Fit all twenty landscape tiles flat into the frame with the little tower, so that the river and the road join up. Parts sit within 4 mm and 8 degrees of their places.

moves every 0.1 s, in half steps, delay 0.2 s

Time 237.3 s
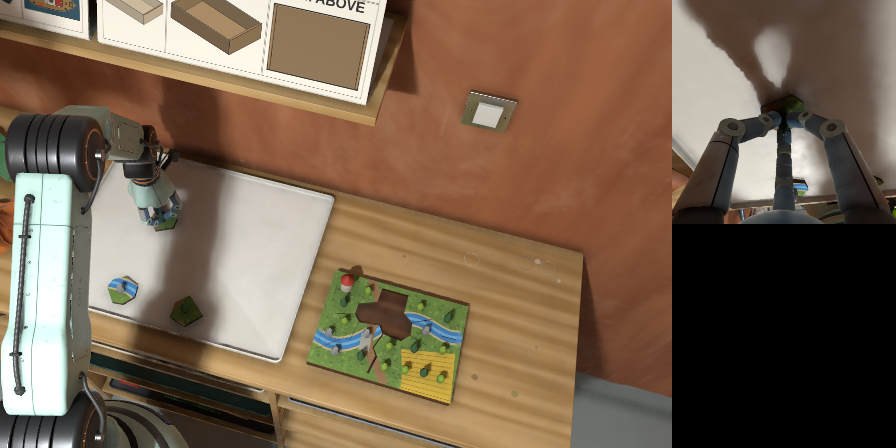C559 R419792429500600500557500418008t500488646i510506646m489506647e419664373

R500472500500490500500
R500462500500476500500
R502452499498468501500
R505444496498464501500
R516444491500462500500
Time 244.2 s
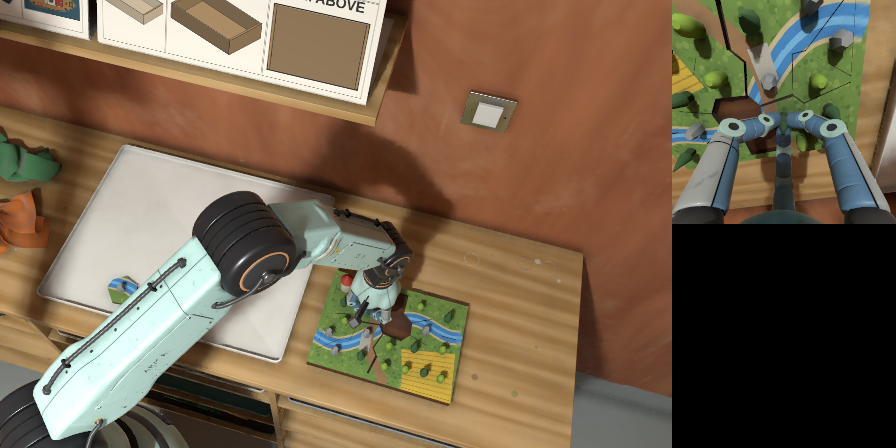C559 R535790373500600500449500586008t500488646i510506646m489506647e482666341

Rt499515492i483490489m519488487
Rt499517491i481489487m522487485
Rt499519489i479488484m524486482
Rt499521488i476486482m526485480
Rt499521488
Rt499521488
Rt499520488
R500500500
Rt499521488i477486483
Rt499520488
Rt499520488
Rt499518490i480488486m522487484
Rt500508497i491495495m510494495
Rt500499500i501500500m499500500
Rt500497500i502501500m498501500
Rt500496499i504502499m496502499
Rt500491500i509505500m491505500
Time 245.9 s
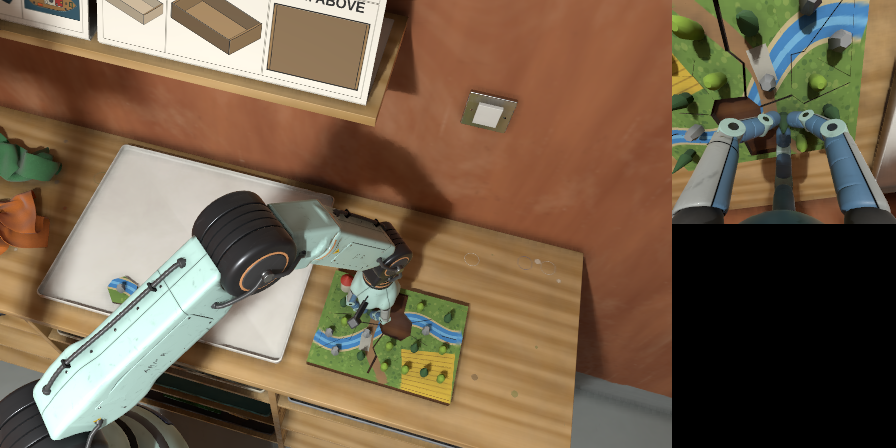C559 R535790373500600500449500586012t500486647i511507646m488506647e482666341

Rt500491500m491506500
Rt500495500m495504500
Rt500499500
R500488500
R500472500
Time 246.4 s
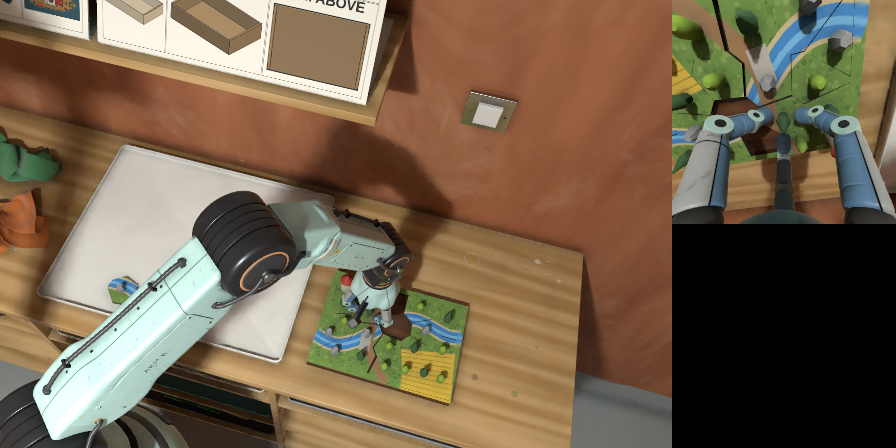C559 R535790373500600500449500586030t500477646i520511646m480512646e482666341

R496452499500506500500
R489440499500512500500
R463440502500516500500
R432450502498518501500
R411470500498516501500
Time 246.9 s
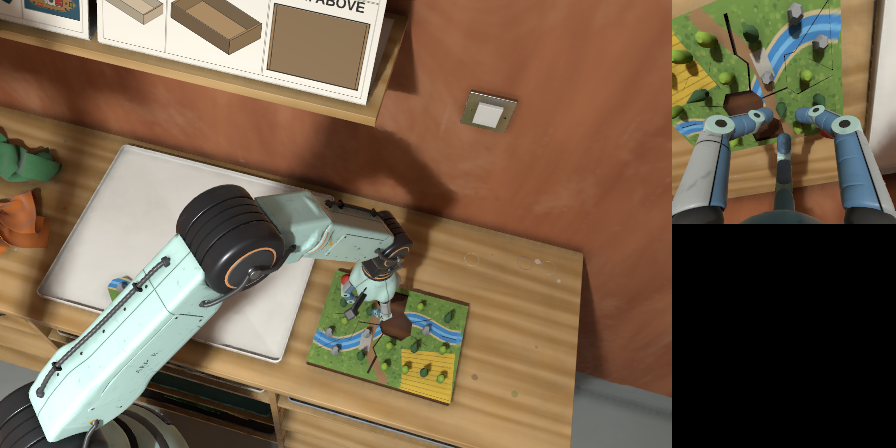C559 R531778373500600501456500590030t500477646i520512646m480512646e476657338

R402486500500516500500
R402496500501518502500
R401500500499518502500
R399500501499516502500
R399500501501516502500
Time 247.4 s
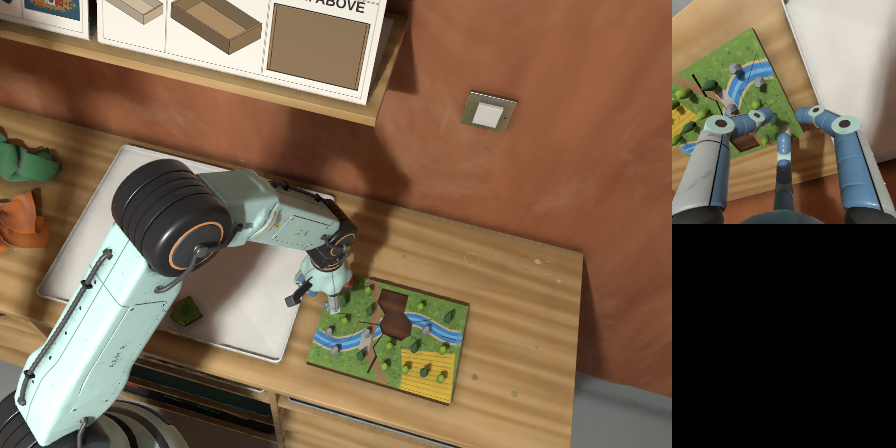C559 R505773373500600500471500596030t500477646i520512646m480512646e462644338

R401500500501518502500
R401500500501518502500
R401498500500518500500
R399500501498516501500
R399500501499516502500
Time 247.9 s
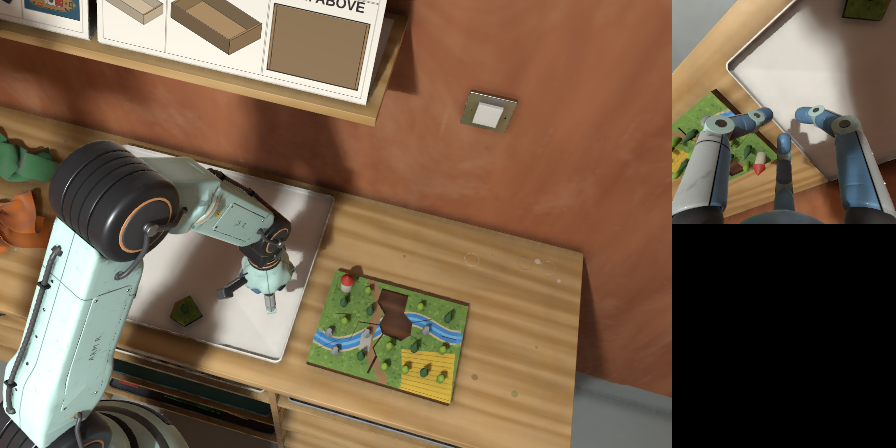C559 R478773374501600500487500599030t500477646i520512646m480512646e448637338

R401500500501518502500
R401506500501518502500
R402516500501516502500
R418524502501516502500
R438530500501516502500
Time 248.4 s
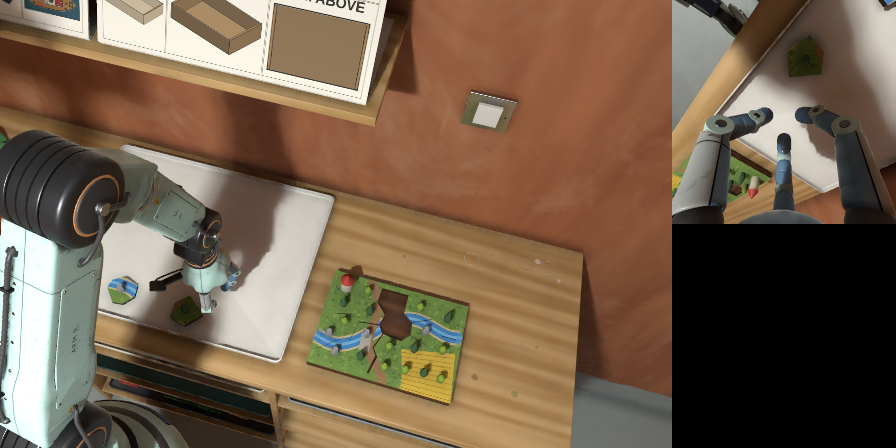C559 R450775374501600500503500600030t500477646i520512646m480512646e435634339

R456528500501516502500
R471518502501514502500
R484510500
R494504500500502500500
hold
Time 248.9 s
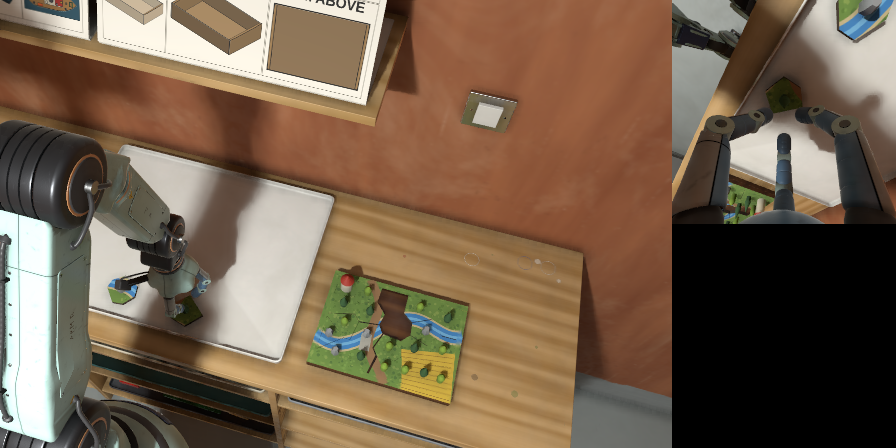C559 R439781374500600500516500599030t500477646i520512646m480512646e431637345

hold
hold
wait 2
R500516500
R498534499
R498542499
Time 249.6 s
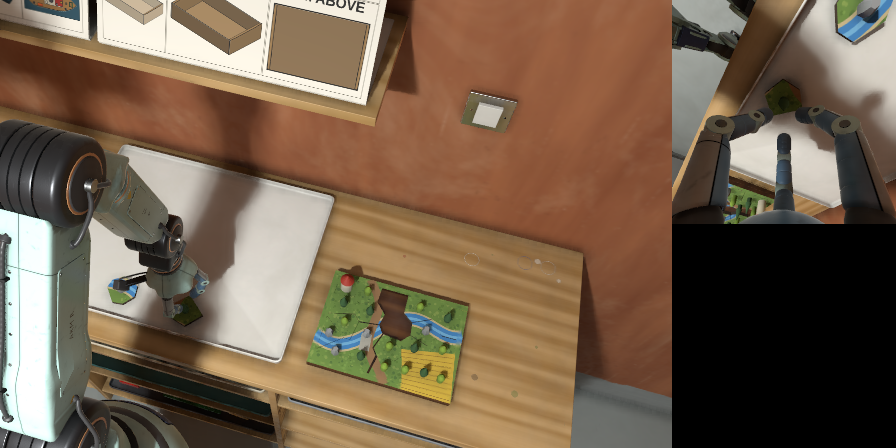C559 R439781374500600500516500599030t500477646i520512646m480512646e431638346

R498542501
R498534501
R500524500
R500512500
R500504500
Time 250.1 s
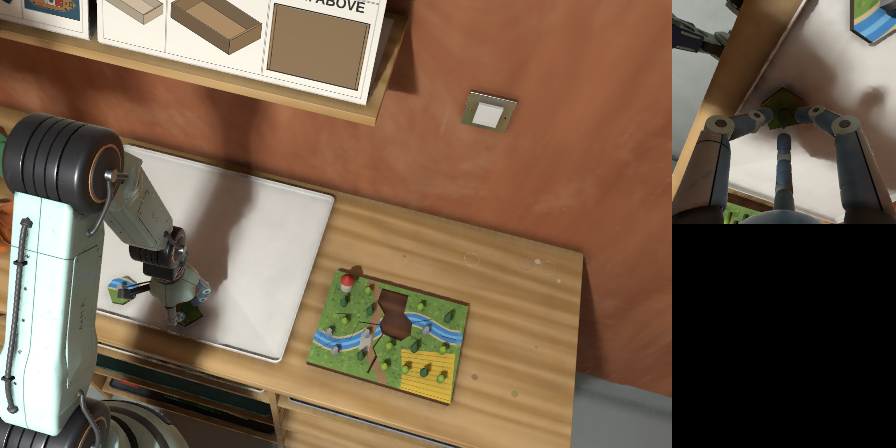C559 R439791374500600500516500599030t500477646i520512646m480512646e433645355

hold
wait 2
Rt500505500i496498500m504498500
hold
Rt500505500i496498500m504498500
Rt500505500i496498500m504498500
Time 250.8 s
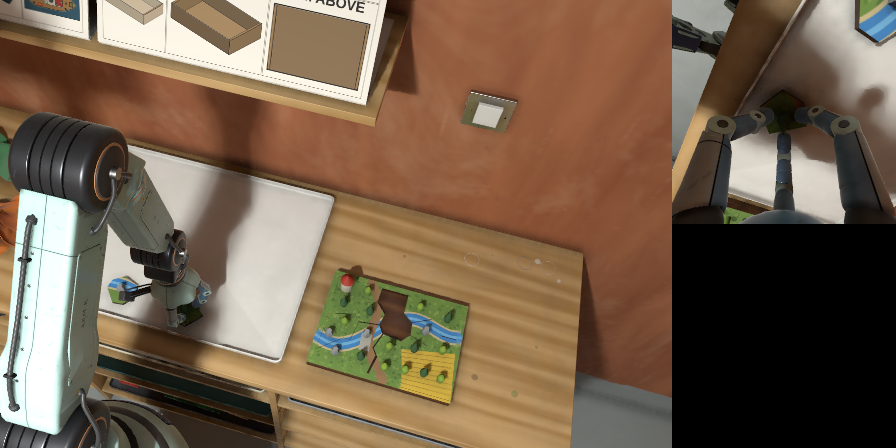C559 R439792374500600500516500599024t500481647i518510646m482511646e433645355

Rt500505500i496498500m504498500
Rt500505500i496498500m504497500
Rt500505500i496498500m504497500
Rt500505500i496497500m504497500
Rt500503498i496497498m504498498
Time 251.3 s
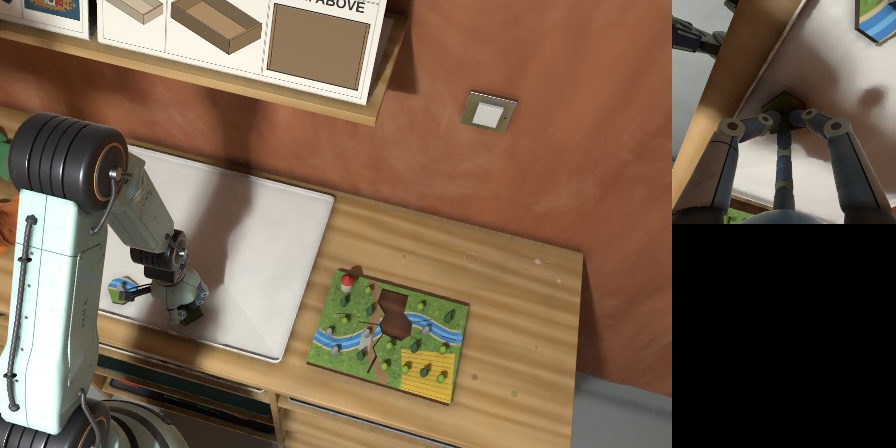C559 R439792374500600500516500599013t500487647i513508647m487508647e433645355

Rt500511493i486491491m514492491
Rt500518488i477486483m523487483
Rt500520487i475486481m525486481
hold
R500492500500498500500t500519489m523486483
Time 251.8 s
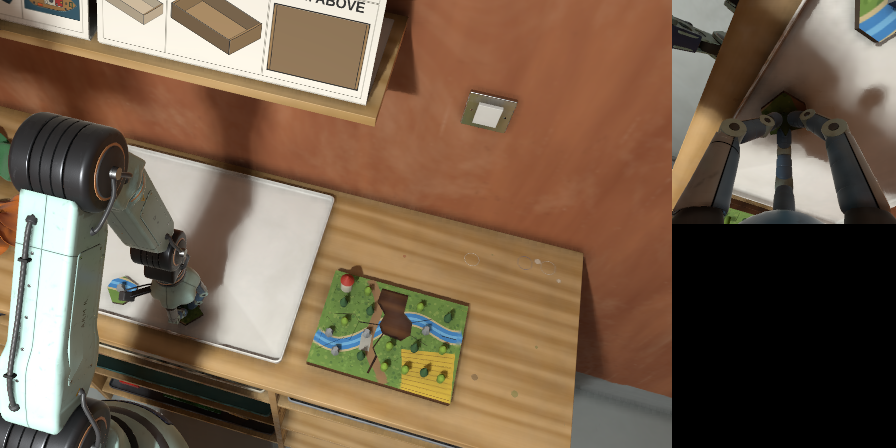C559 R439792374500600500516500599008t500489645i511507646m489507646e433645355

R500476500500492500500i476486482
R502456499500488500500
R502436499500486500500
R519430501501486502500
R551434503499486502500
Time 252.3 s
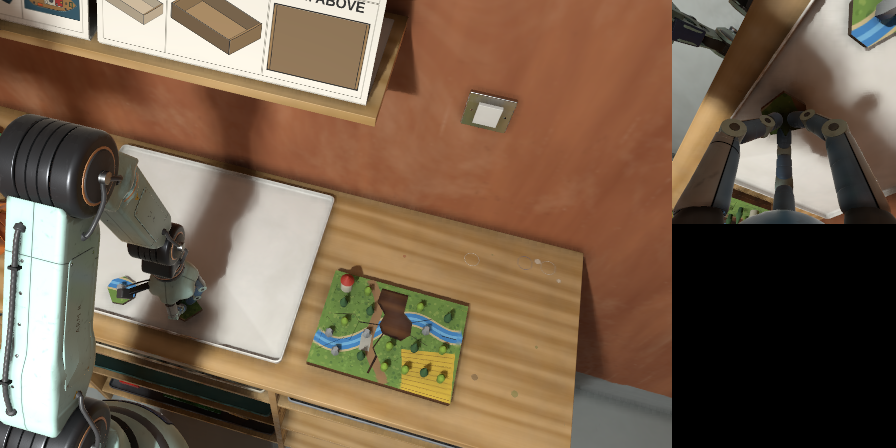C559 R439783374500600500508500600008t500490645i511507646m489506646e431638347

R578454504498486501500
R593478506499486498500
R600494508499486498500
R602500507500486500500
R603500505500486500500
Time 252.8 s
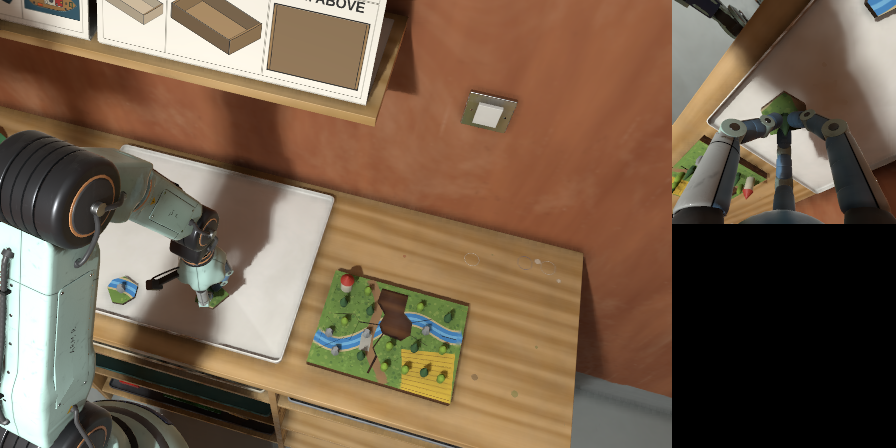C559 R459773375499600500495500600008t500490645i511507646m489506646e439634338

R603502505499486498500
R603502505499486498500
R604502507499486498500
R604502507499486498500
R603502505499486498500
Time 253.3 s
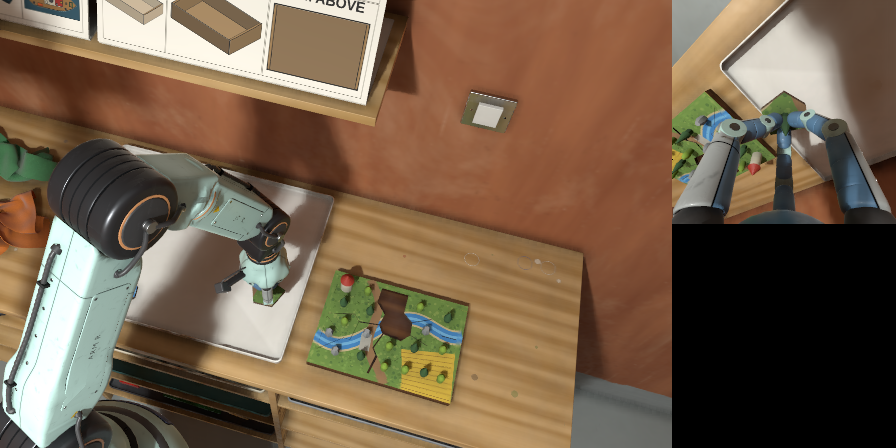C559 R487773376499600500481500598008t500490645i511507646m489506646e453640339

R601500505501486498500
R601500505501486498500
R601502505499488498500
R603502505499488498500
R604500507500486500500
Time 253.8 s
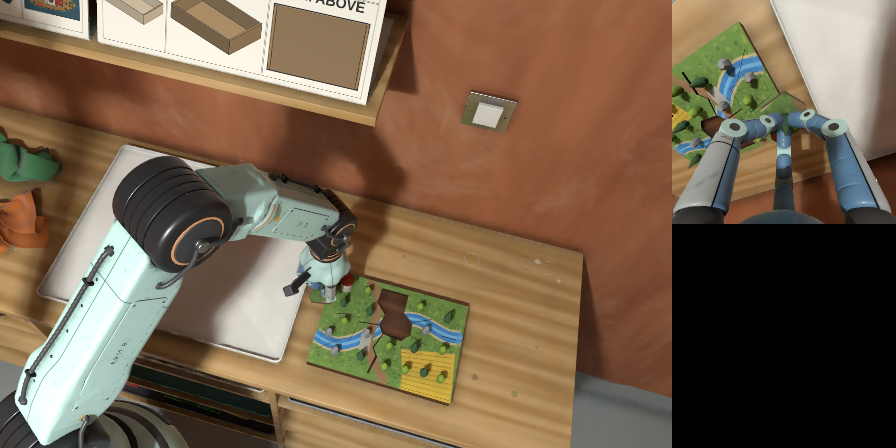C559 R515773377499600500469500595008t500490645i511507646m489506646e467649340

R601500505502486499500
R595502505501486498500
R580502505499486498500
R557500505499486498500
R538500502501488498500
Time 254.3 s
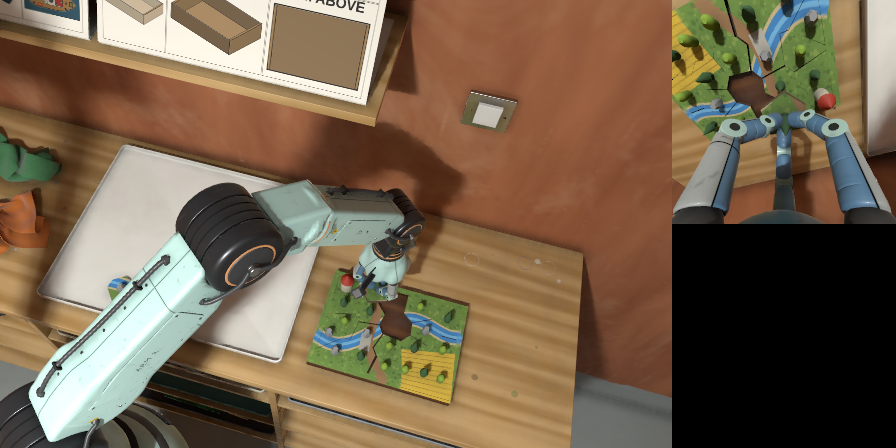C559 R541773378499600500456500590008t500490645i511507646m489506646e480663340

R523500500501492498500
hold
hold
hold
hold
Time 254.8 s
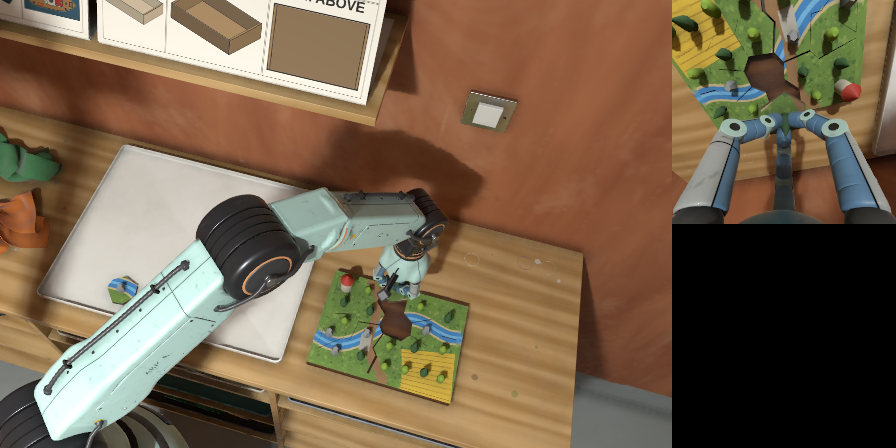C559 R547773378500600500451500587008t500490645i511507646m489506646e483666340

hold
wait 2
R502516501500502500500
R505534503
R505548503500502500500
R502552501
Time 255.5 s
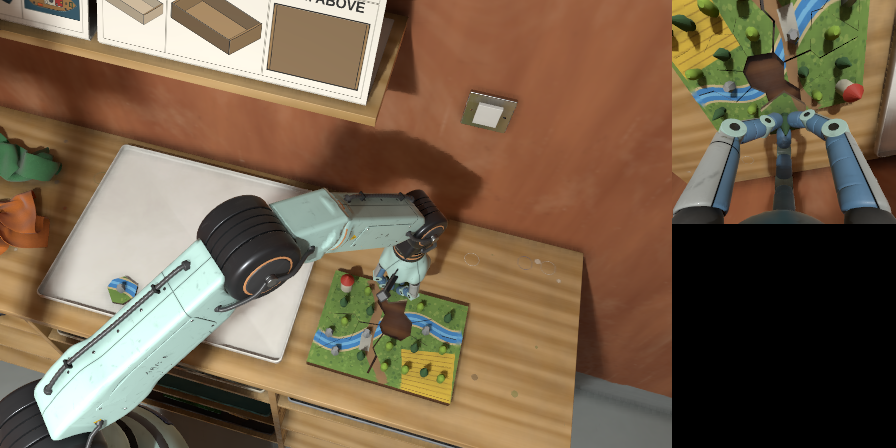C559 R548777379500600500451500587008t500490645i511507646m489506646e484669341

R500548500
R500536500
R500524500
R500516500t500518489m524487482
R500512500
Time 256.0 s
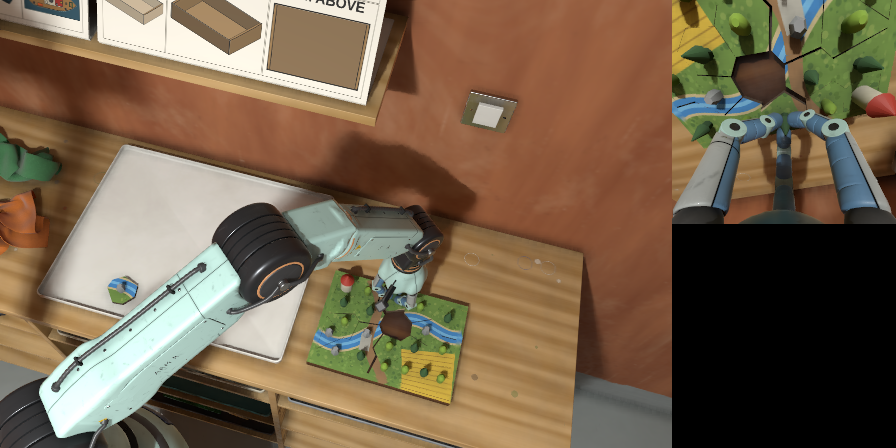C559 R548788379500600500452500588008t500490645i511507646m489506646e487675343

R500508500t500516491i479488485m521489486
R499508502t500517490i477487483m522488485
R495508505t500519489i475487482m523488484
R495508505
R499510502
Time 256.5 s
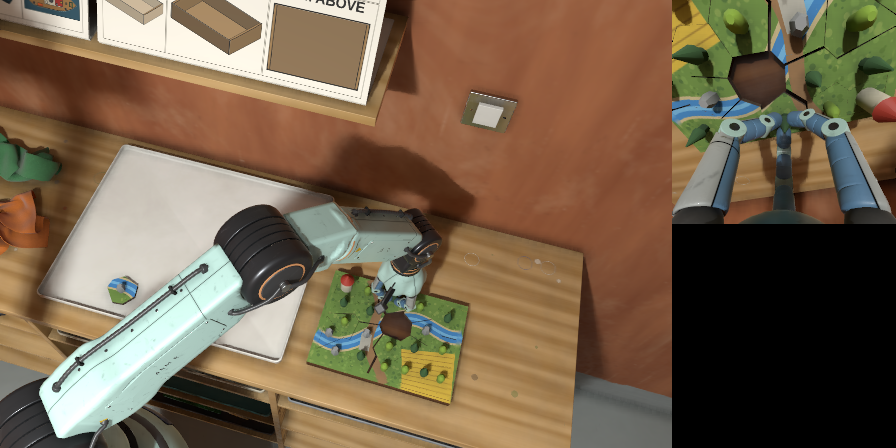C559 R548789379500600500452500588008t500489646i512506645m490506645e487676343

R499512502
hold
Rm522489485
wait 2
R499500502
R499486502
R501462502
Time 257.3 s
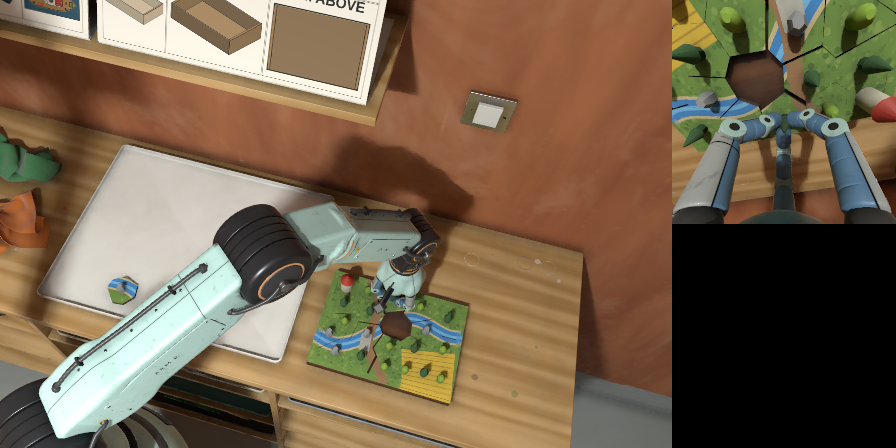C559 R548789379500600500452500588007t500489646i511506645m490505644e487676343

R500444500t500516490i479489485m518490488
R499452498
R499468498
R500484500
hold
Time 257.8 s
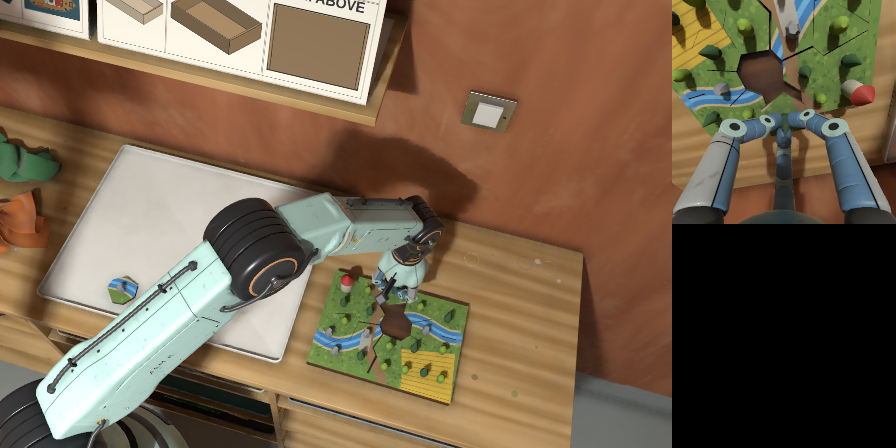C559 R547778380500600500452500588008t500489646i511506645m490506645e485670341

R500500500
hold
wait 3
R499512496
R500524494
R500532494
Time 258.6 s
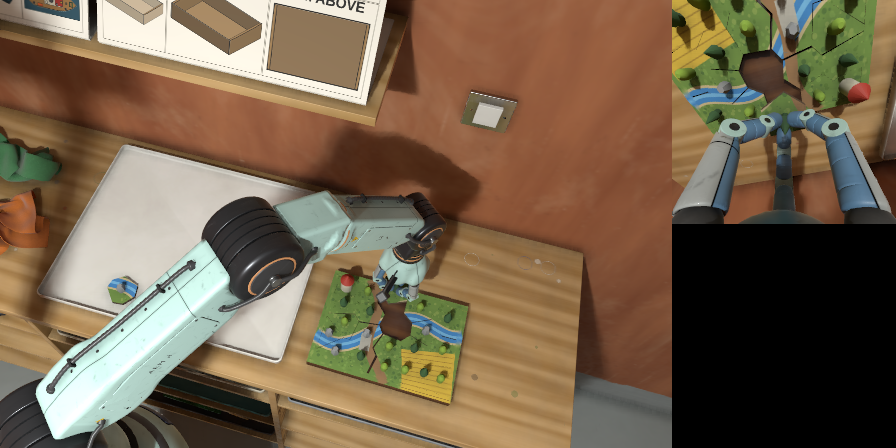C559 R548778380500600500452500588008t500489646i511506645m490506645e485670341

R501536496500502500500
R501532496
R501526498
R500518500
R500514500
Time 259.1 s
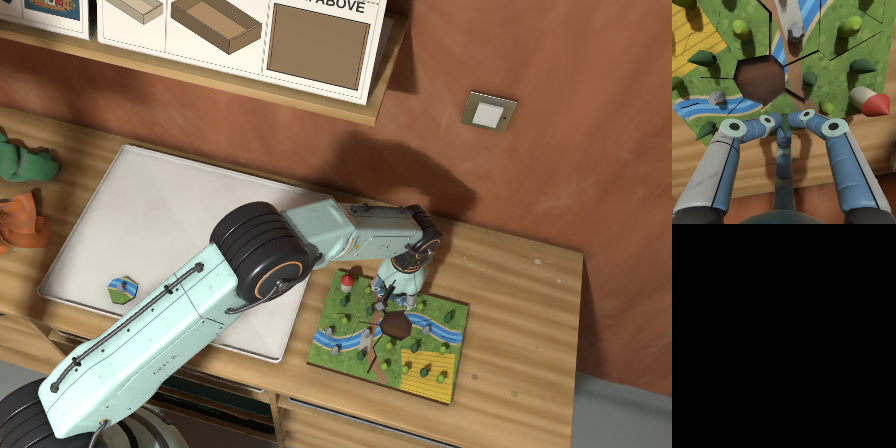C559 R548787378500600500453500588008t500489646i511506645m490506645e487674342

R500510500
R500508500
hold
hold
R500500500
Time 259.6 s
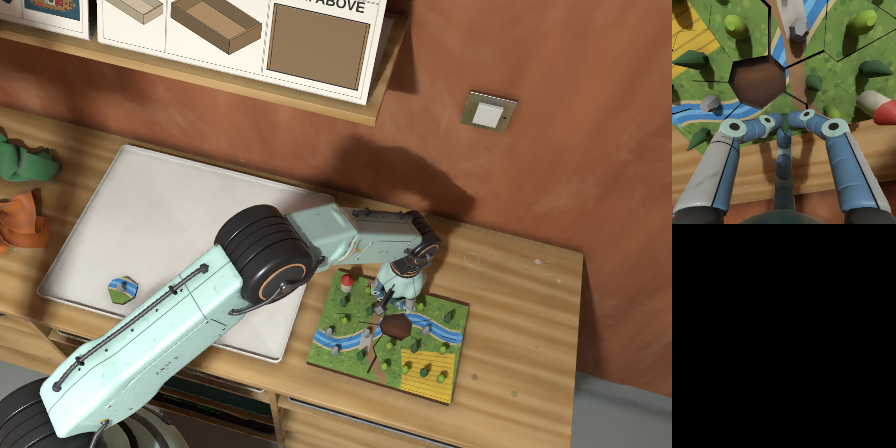C559 R548790378500600500453500588008t500489646i511506645m490506645e487676343

Ri478489485m518489489
hold
hold
R497500503
R495502505
